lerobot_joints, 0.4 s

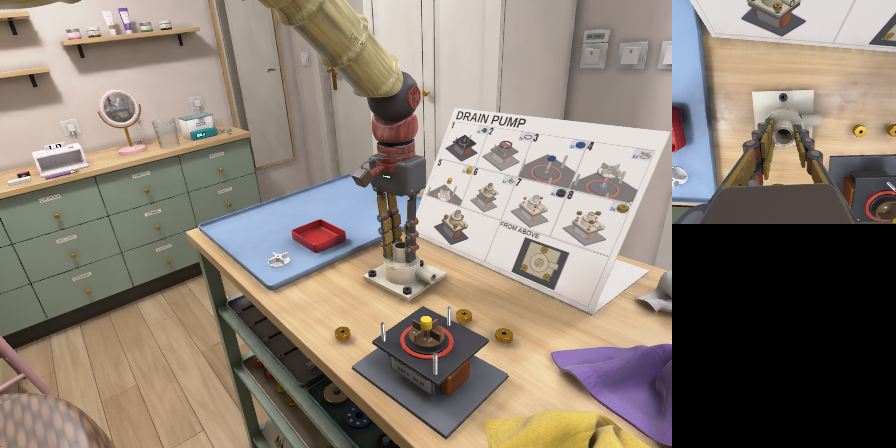R joints -10 38 22 70 0 49 8, 725 120 73, 1 0 -100, 3 -100 0, 30. Torso joints 255. Camera 209 -385 466, 54 73 -42, 77 -63 -11
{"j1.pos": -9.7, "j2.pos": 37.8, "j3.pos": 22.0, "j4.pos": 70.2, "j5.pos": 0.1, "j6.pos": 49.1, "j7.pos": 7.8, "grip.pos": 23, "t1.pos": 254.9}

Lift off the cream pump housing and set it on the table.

{"j1.pos": -9.6, "j2.pos": 38.0, "j3.pos": 22.2, "j4.pos": 70.2, "j5.pos": 0.2, "j6.pos": 48.5, "j7.pos": 7.6, "grip.pos": 15, "t1.pos": 255.0}
